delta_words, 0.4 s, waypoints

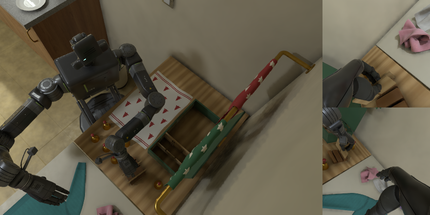R -382 990 69, 0 100 0, 90 0 -44, 96, tips 15 -12 123, 21 106 124, 4 106 125, -13 107 122, -28 104 102. L -97 1173 165, 0 100 0, -59 0 80, 0, tips 15 -41 123, 23 -56 125, 6 -55 125, -10 -42 56, -22 -42 51. Base. Camera 2052, 6 91 41, 100 -7 0

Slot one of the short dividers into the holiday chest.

R right 0 tipaway 0t500500500i500500500m500500500r500500500l500500500 L right 21 up 54 away 5 ccw 1t503483492i499509497m500509496r500500500l500500501 B500500500
